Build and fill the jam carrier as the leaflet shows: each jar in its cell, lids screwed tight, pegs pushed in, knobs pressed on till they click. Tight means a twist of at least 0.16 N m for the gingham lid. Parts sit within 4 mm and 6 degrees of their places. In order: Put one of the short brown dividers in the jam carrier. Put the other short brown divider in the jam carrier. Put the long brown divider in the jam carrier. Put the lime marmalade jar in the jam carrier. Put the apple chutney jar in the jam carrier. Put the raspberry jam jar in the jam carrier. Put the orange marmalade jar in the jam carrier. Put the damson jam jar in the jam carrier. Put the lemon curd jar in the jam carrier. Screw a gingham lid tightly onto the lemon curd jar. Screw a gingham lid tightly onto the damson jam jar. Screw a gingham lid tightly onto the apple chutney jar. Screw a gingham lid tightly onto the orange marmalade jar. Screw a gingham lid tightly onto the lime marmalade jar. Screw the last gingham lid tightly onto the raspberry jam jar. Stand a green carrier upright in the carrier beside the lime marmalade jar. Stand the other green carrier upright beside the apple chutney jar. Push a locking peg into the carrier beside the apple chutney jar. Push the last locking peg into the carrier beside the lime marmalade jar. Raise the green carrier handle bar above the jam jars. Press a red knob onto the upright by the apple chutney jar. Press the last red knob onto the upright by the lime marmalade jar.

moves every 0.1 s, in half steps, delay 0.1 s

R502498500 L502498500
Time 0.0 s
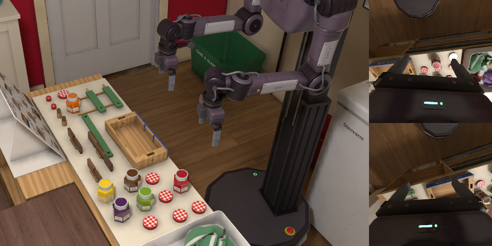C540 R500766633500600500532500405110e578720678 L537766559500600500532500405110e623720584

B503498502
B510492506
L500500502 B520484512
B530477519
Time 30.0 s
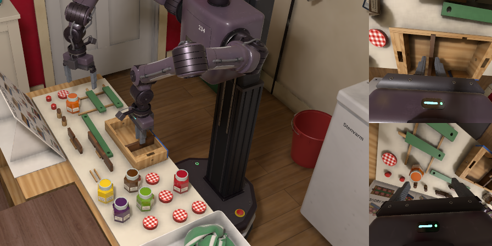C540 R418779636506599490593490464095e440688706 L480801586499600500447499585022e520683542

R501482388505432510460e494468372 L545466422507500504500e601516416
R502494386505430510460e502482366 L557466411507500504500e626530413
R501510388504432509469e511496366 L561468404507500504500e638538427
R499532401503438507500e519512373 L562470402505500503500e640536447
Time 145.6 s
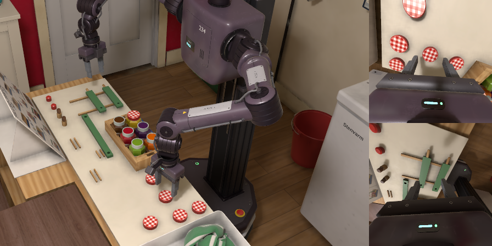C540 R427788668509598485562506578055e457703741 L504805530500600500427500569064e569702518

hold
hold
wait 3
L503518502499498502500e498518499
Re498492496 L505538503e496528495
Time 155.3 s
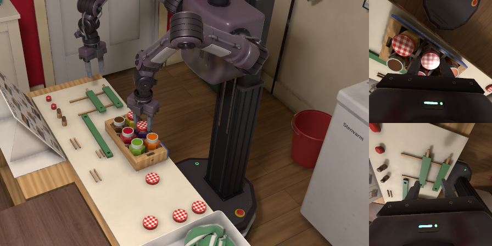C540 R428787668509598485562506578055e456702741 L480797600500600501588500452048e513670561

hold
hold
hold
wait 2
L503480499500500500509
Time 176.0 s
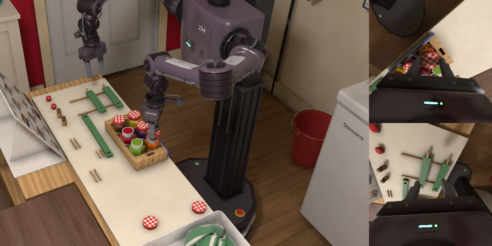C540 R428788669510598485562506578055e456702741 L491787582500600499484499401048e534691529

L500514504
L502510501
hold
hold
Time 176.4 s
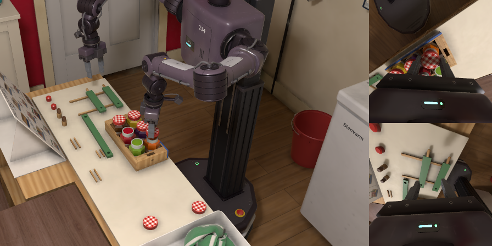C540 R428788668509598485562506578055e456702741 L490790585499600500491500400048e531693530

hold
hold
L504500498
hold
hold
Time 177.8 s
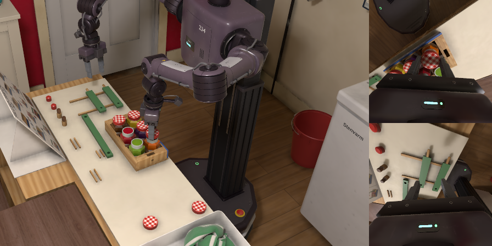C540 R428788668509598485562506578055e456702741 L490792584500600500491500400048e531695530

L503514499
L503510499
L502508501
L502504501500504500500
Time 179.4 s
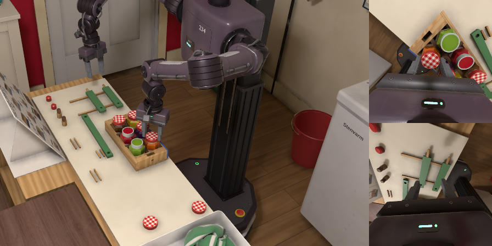C540 R428788668509598485562506578055e456702741 L490796584500600499408501540048e527686535

L502502501500614500500
L502502501500614500500e491478518
L502502501502614501500
L502502501502614501500e499492506
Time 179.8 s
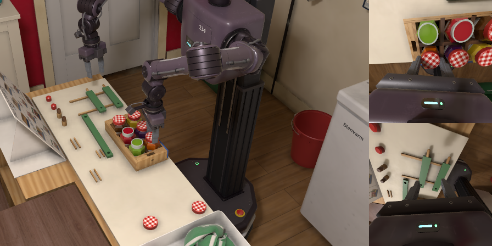C540 R428788668509598485562506578055e456702741 L490796584500600499472501596048e526681539

L502502501502614501500
L502502501502614501500e499506497
L501502503502614501500
L501502503502614501500e497510498
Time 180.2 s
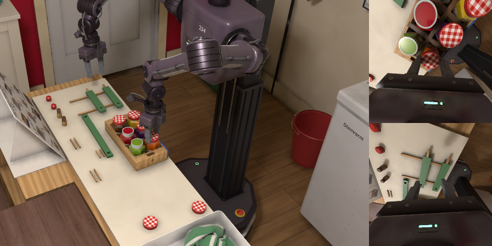C540 R428787668509598485562506578055e456702741 L490796584500600500556500583048e526679540

L502502504502612501500
L502502501500608500500e496500502
L502502501500600500500e498510496
L503502499502588501500
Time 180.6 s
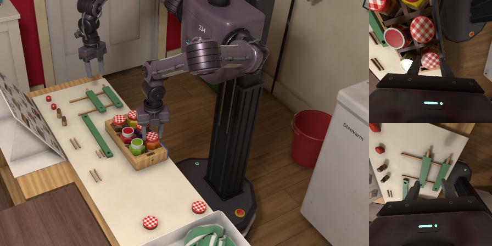C540 R428788668509598485562506578055e456702741 L489796584501600500599499513048e525679540

L503502499502570501500
L504502500500554500500
L505502499500542500500
L505502499500534500500
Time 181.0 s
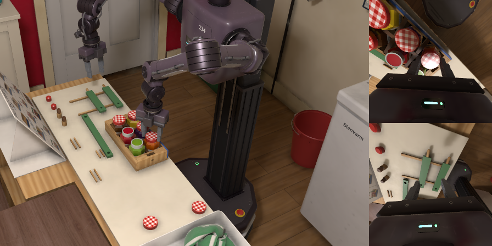C540 R428788668509598485562506578055e456702741 L489797584500600500592500461048e525678540

L505500499500520500500
hold
hold
L504500500500480500500
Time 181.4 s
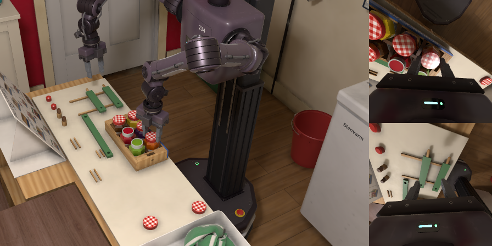C540 R428788668510598485562506578055e456702741 L489797584500600500585500448048e525677541

L504500500498462499514
L504500500500472500507
hold
hold
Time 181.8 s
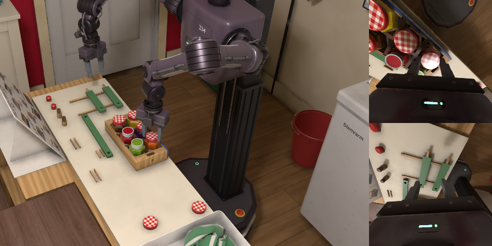C540 R428788668509598485562506578055e456702741 L490797585500600500593500463048e525679540

hold
hold
hold
hold
L501484498500500500509
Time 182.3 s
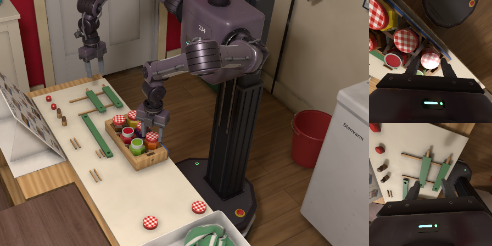C540 R428788668509598485562506578055e456702741 L490797584500600500593500464055e526679540

L505468496500496500500
L513468482500482500500
L524474468500464500500
L540484442500438500500e569520448
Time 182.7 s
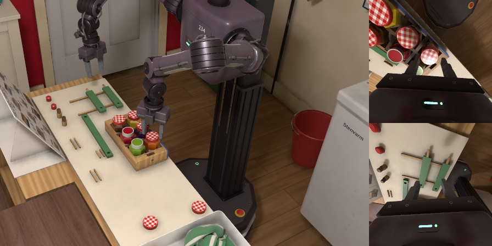C540 R428788668510598485562506578055e456702741 L491792583500600500595500470061e530676538

L551496424500416500500e594556426
L559506412500404500500e613576426
L564510408498400499500e618564445
L565514406498398499500e616548468
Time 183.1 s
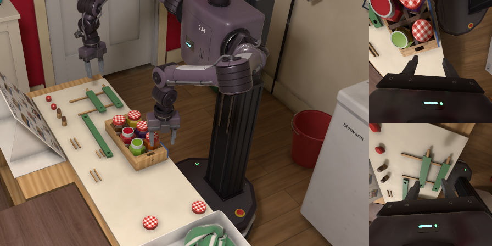C540 R428788668509598485562506578055e456702741 L502791565500600501593500538064e557689522

L564516408498398499500e615542481
L563520409498398499500e610550492
L562524407498398499500e607554502
L563528405498398499500
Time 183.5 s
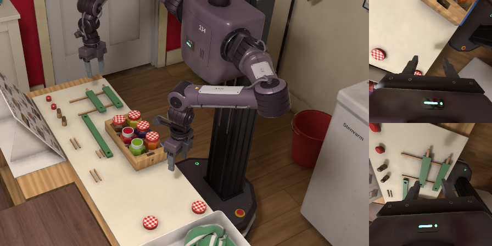C540 R428787668509598485562506578055e456702741 L515794547500600501547499588064e577697519

L561528408497402501500
L555528421497412501500
L547526435500426500500
L531522453500448500500
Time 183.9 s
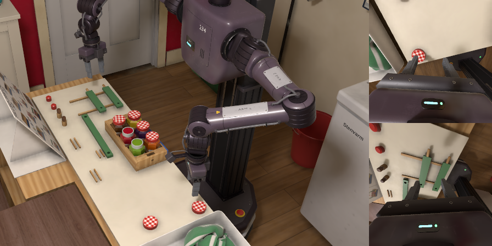C540 R428787668509598485562506578055e456701741 L528801527500600500474500597064e597707523

L519518472498468499500
L508512486497484501500
L505506496
L503502499500498500500
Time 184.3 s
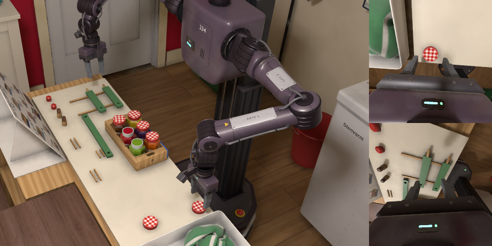C540 R428787668509598485562506578055e456701741 L533805519500600500448500585064e601709525

L502500501
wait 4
L501498503
hold
hold
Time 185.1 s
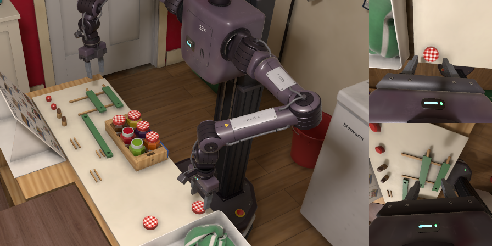C540 R428787668509598485562506578055e456701741 L533805519500600500447500585064e601709525

hold
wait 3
L501518503
L502538504500502500500e487506494
L503540502e487508494
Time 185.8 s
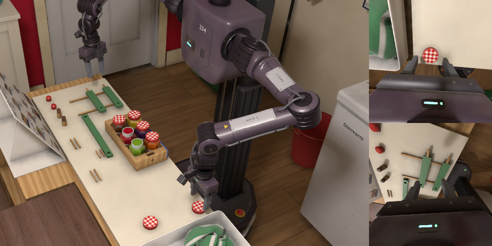C540 R428787668509598485562506578055e456701741 L533808519500600500447500585064e600709525

Re497502501 L502532501e487508494
L502522501
L502514501
hold
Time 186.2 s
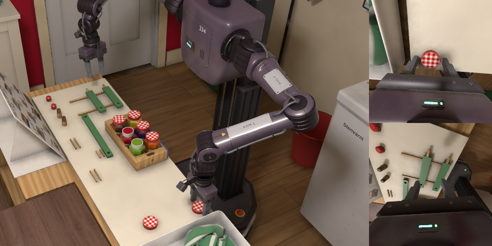C540 R428787668509598485562506578055e456702741 L533815519500600500448500585064e598710524

hold
L501498503499500502460
L502498501499500502460
L502498501500500500460
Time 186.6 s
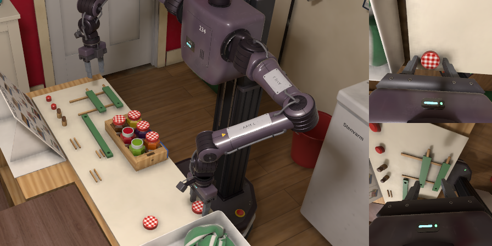C540 R428787668509598485562506578055e456702741 L533815520500600500448500585064e598711524

hold
L502500501500500500460
L502500501500500500490
L503500502500500500490
L502500501500500500490
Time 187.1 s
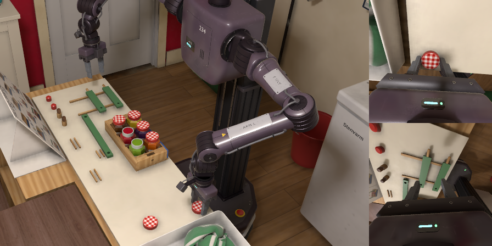C540 R428787668509598485562506578055e456702741 L533815519500600500448500585049e598711524

hold
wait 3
L496488507500492500500
L488476516500480500500
L471468532500458500500
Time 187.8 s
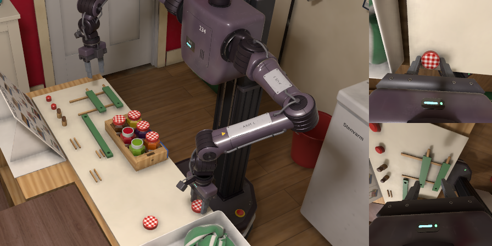C540 R428787668509598485562506578055e456702741 L532814520500600500444500583049e598710524

L454464549500438500500
L442462561500422500500
L436462566500412500500
L435464568501408498500
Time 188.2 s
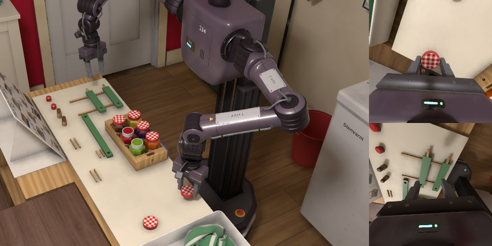C540 R428787668509598485562506578055e456702741 L521806531499600500411500545049e590709521

L435466568501408498500e411484485
L435466568500408500500e409482491
L433466571500406500500e402486499
L432466573500402500500e401490505
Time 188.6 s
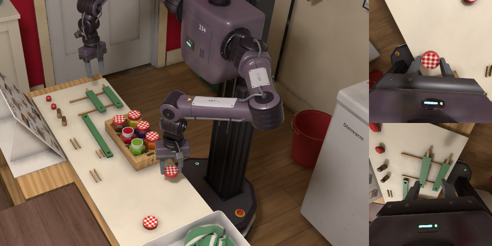C540 R428788668509598485562506578055e456701741 L506799547500600499403500476049e571706518

L430466572502400501500e403490513
L430468572502400501500e403488520
L429468574500400500500e395464534
L432472573500402500500e400438544
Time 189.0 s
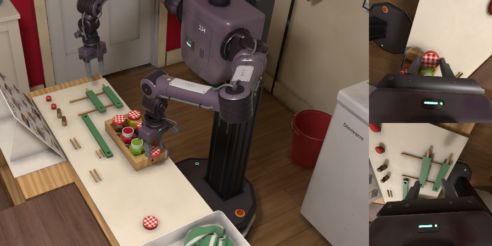C540 R428787668509598485562506578055e456702741 L490791563500600500446500416049e550703521

L442478561500416500500e420440547
L456486548500432500500e439458542
L475500529502458501500e462480528
L488512512501480503500e480494514
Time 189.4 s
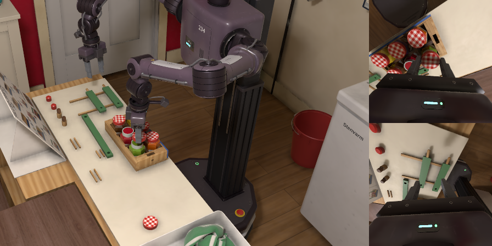C540 R427788669509598485562506578055e456702741 L477788576501600500501500400049e531691531

L499516502e489502507
L503512499
L503504499500500500500
hold
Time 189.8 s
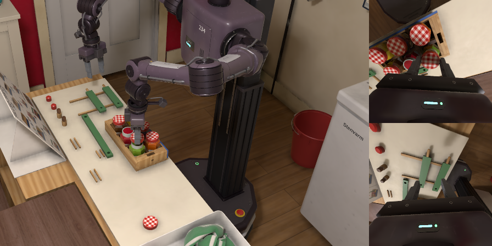C540 R428788668509598485562506578055e456702741 L477791576500600500507500400049e528691533

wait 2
L503500499
hold
L503500499
L504500498
hold
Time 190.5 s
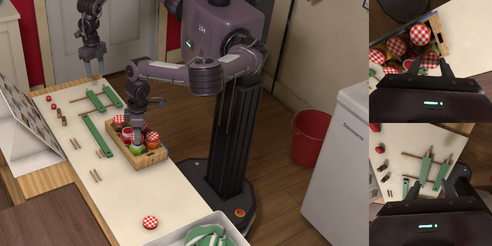C540 R428788668509598485562506578055e456702741 L477791576500600500507500400049e528691533

hold
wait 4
L503506499
L501512498
L502516497502498501500
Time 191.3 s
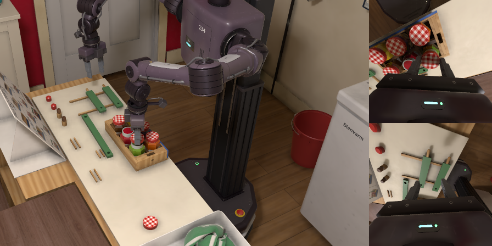C540 R428788668509598485562506578055e456702741 L477791576500600500507500400049e528691533

L503516499
L503514499
L503510499
L503506499
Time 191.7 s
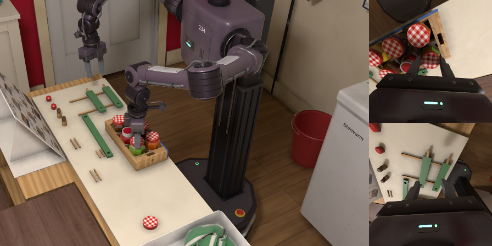C540 R428788668509598485562506578055e456702741 L477795576500600500507500400049e528694532

L503502499500506500500
L503502499500528500500
L503502499500554500500
L501502498502580501500e495482509
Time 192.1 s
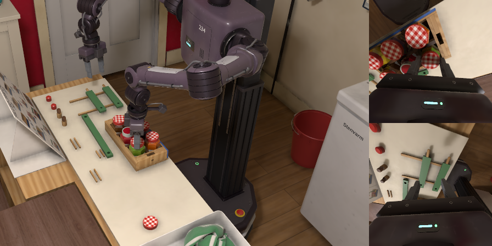C540 R428788668509598485562506578055e456702741 L477796576500600500492500400049e527693533

L501502498502602501500
L501502498499612502500
L503504499499614502500e490476517
L501502498500614500500
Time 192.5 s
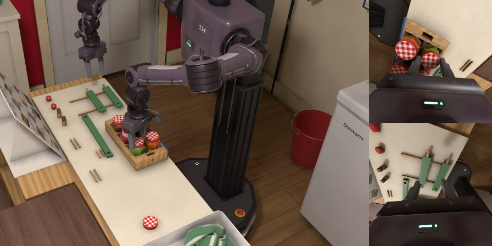C540 R428788668509598485562506578055e456702741 L477796576500600500433500426049e526689535

L501502498500614500500e491474518
L501502498500614500500
L501502498499614502500e495490509
L501504498499616502500
